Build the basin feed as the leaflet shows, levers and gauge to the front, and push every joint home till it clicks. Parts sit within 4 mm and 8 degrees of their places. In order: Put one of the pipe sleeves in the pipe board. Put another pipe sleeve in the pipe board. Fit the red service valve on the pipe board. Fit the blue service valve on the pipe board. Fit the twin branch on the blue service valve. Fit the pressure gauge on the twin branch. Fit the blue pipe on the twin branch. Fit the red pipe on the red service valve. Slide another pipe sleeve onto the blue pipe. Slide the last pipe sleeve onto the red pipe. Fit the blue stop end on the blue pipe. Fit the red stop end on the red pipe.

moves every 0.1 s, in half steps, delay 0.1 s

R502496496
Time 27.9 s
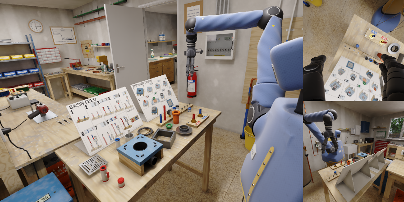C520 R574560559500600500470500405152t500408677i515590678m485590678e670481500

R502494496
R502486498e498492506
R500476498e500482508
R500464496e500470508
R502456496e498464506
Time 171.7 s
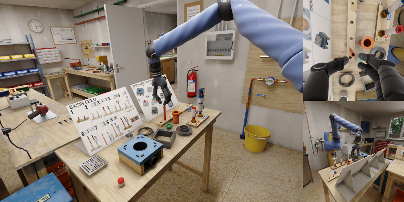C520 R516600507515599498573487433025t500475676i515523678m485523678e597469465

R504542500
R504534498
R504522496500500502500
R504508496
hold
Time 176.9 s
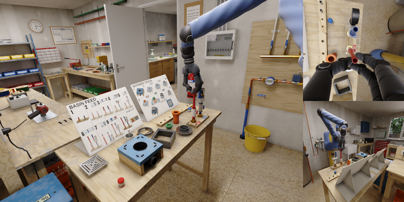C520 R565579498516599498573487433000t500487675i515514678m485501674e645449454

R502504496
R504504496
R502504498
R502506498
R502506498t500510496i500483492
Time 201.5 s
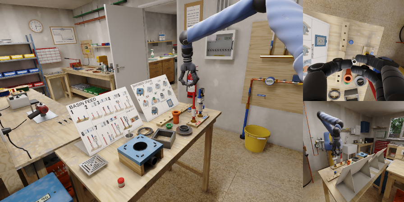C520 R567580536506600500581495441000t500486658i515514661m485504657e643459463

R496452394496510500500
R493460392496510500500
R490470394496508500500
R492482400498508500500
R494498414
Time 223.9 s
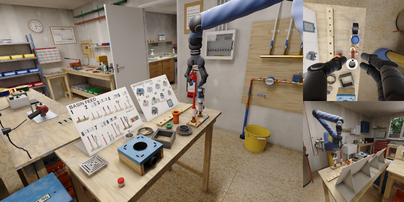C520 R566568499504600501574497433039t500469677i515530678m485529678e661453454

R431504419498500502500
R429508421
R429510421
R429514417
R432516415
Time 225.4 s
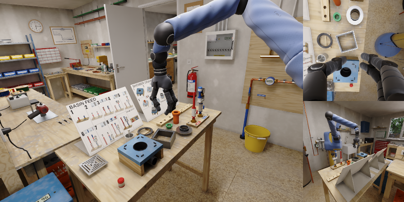C520 R509583434503600500574498433039t500469677i515530678m485529678e607462463

R439526419
R439526423
R435526423
R433528421
R433532423498500504500
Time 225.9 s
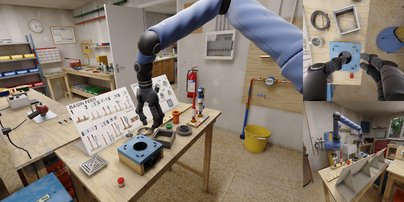C520 R491591413503600501574499433039t500469677i515530678m485529678e583461453

R435536425
R435540425
R433540423
R437542427
R441546433
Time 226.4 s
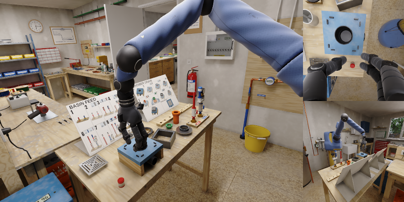C520 R473603393502600500574499433039t500469677i515530678m485529678e558463439

R446550440e425552479
R454552448e432560489
R466556461500500504500
R477552469
R489542482
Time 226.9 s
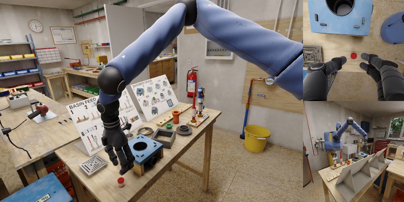C520 R462618380501600500574499433039t500469677i515530678m485529678e541473431

R498530492
R502516498
hold
hold
hold
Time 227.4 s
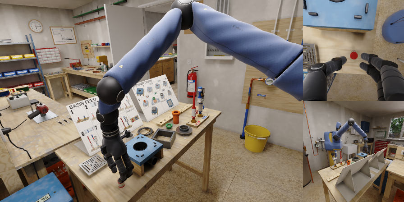C520 R461623379500600500574500433039t500469677i515530678m485529678e539476430

hold
hold
R504496500
hold
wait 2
R502508498
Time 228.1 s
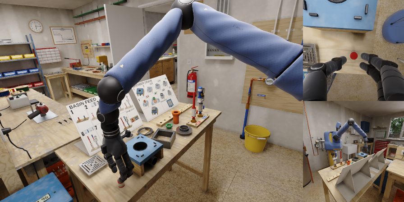C520 R461622379500600500574500433039t500469677i515530678m485529678e539476431

R504522500500500502500
R504532502
R504532504
R502526502
R502516500
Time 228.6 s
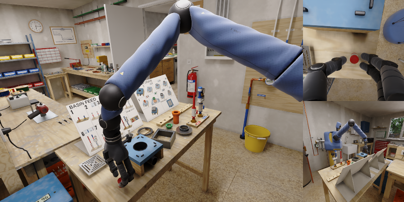C520 R461630380500600500574500433039t500469677i515530678m485529678e537480431

R502506498
hold
hold
R502498498t500504500i500496500m500496500
R502500498t500505500i500495500m500495500
Rt500505500i500495500m500495500
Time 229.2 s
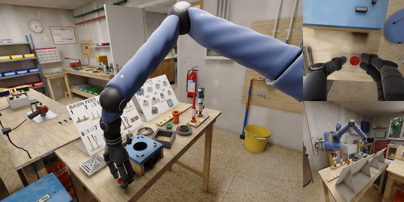C520 R461632380500600500574500433036t500470677i515529678m485528678e536480431

Rt500505500i500495500m500495500
Rt500505500i500495500m500495500
Rt500505500i500495500m500495500
Rt500505500i500495500m500495500
Rt500505500i500495500m500495500
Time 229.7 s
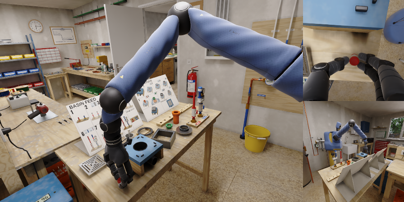C520 R461632380500600500574500433021t500477677i515521678m485521678e536481431

Rt500499500i500495500m500500499
Rt500506498i500496499m500495498
R502498498t500517493i500488495m500486495
Rt500528487i500482492m500479492
Rt500522490i500485494m500483494
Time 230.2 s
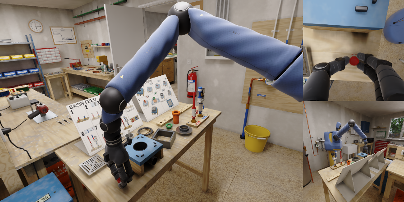C520 R461632380500600500574500433016t500480676i515518678m485519678e536481431

Ri500485494m500483494
Rt500521491i500484494m500482494
Rt500522490i500484493m500482493
R502494498t500523490i500483493m500481493
R502478498m500480492
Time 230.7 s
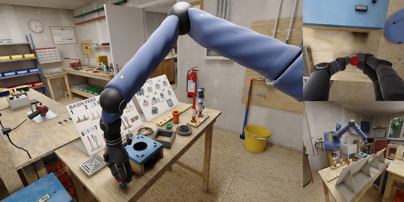C520 R461632380500600500574500433015t500481676i515518678m485519678e536480431

R504460498t500524489i500482492
R510440500
R514426507t500525488i500481492m500479491
R517420515t500527487i500480491m500478491
R521420523t500529486i500478491m500476490
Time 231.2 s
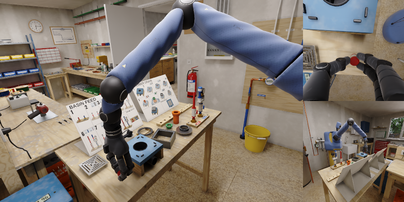C520 R463619381499600500574501433015t500481676i515518678m485519678e544472434

R529426529i500478490e549480530
R534432537500500498500e553484536
R542436546
R548438552
R556440558
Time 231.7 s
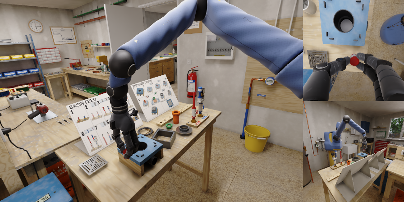C520 R472600392499600499574500433015t500481676i515518678m485519678e562466444

R559440565
R563442571
R567446575
R569454575
R567458575
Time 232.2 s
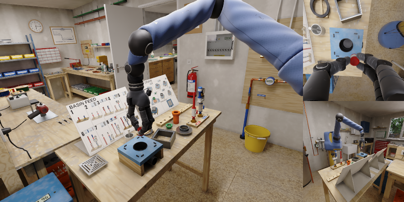C520 R488586410499600499574500433015t500481676i515518678m485519678e586466458

R567464573
R567468571
R565474569e577510527
R565478571e576474499
R565478573e579442475
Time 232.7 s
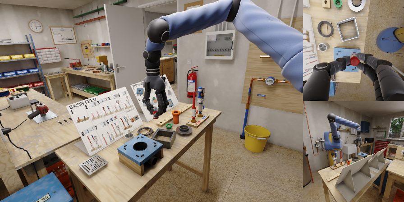C520 R505578430499600499574500433015t500481676i515518678m485519678e610467466

R567472577e581452479
R571474579e580484497
R573478579e580498505
R573480579e576498501
R571480579e570496497
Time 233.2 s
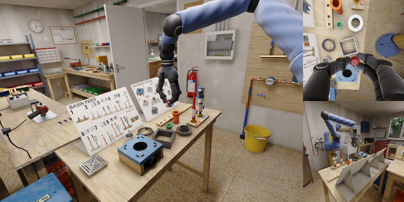C520 R523573451499600499574500433015t500481676i515518678m485519678e634461464

R569482575e566494493
R571486571
R573488573
R575490579
R573490581
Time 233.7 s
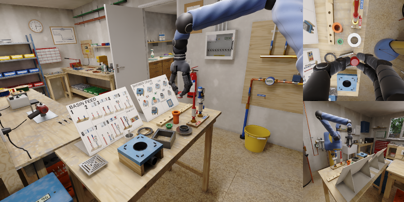C520 R542570472499600499574500433015t500481676i515518678m485519678e653459461

R571490583
R569490581
R569494575
R559498563
R548502552
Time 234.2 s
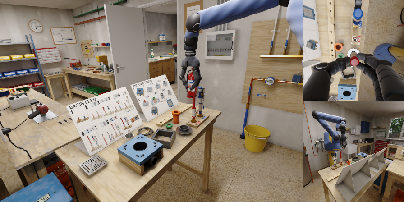C520 R561568494499600499574500433015t500481676i515518678m485519678e665458457

R533508533
R515512517
R506510504
hold
hold
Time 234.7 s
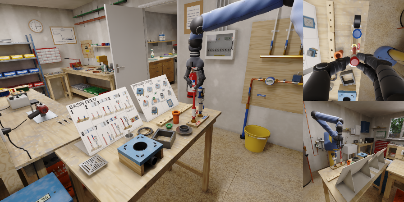C520 R566571501500600499574500433015t500481676i515518678m485519678e666458457

hold
hold
hold
R498498498
hold
hold
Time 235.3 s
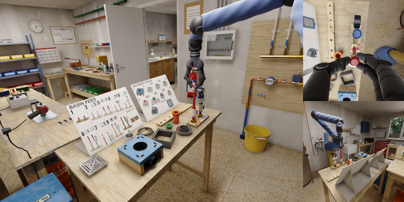C520 R566571501500600500574500433015t500481676i515518678m485519678e666458457

hold
hold
R502498498498500498500
R504500498496500498500
R502504498496500498500
R502504498
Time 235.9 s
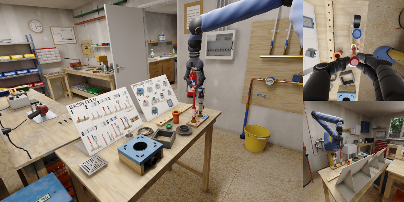C520 R566572501501600498574497433015t500481676i515518678m485519678e665458458

R502504498
R502504498
R500508498
R500508498
R500508496
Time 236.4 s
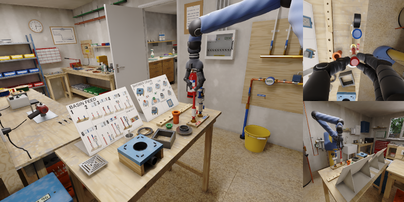C520 R566574501502600497574497433015t500481676i515518678m485519678e664459459

R500508494
R500510492
R500510492
R500510494
R500510496
